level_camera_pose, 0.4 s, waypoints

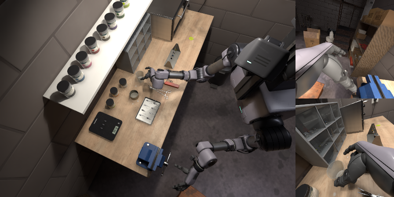R -101 1170 717, -71 65 27, 41 8 91, 59, tips 15 -4 124, 25 97 125, 5 44 74, -11 40 66, -27 37 60. L 91 1102 -18, -76 65 6, 11 3 99, 96, tips 15 12 123, 26 -105 124, 5 -106 125, -16 -106 122, -40 -102 103. Base. Camera 2167, -6 92 40, 100 6 0
R475793429429565527541508591059t500500500i500500500m500500500r500500500l500500500 L523775246424565506511503599096t500500500i500500500m500500500r500500500l500500500 B500500500

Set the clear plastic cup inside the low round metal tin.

R468802431429565527541508591060
